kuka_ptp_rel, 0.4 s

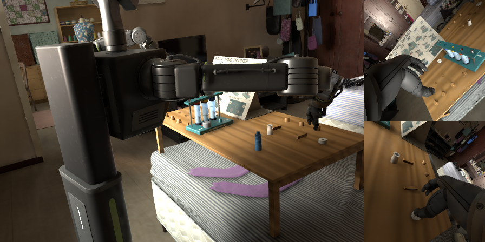R joints 87 58 -103 71 116 -42 -36, 609 -346 290, 0 1 -100, 79 61 0, 44, tips 13 11 104, 20 68 106, 5 68 105, -8 34 55, -18 32 50. L joints 129 78 -114 116 95 -63 13, 479 304 482, 1 0 -100, -91 42 -1, 44, tips 12 -11 105, 20 -67 105, 5 -67 105, -8 -34 55, -18 -33 50. Torso joints 672. Base. Camera -429 -802 698, 63 71 -31, 72 -68 -10

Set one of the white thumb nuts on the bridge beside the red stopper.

R: PTP_REL {A1 -2.81, A2 -0.39, A3 1.69, A4 -3.61, A5 2.18, A6 0.09, A7 -3.80}
R: GRIP(44.7)
L: GRIP(43.6)
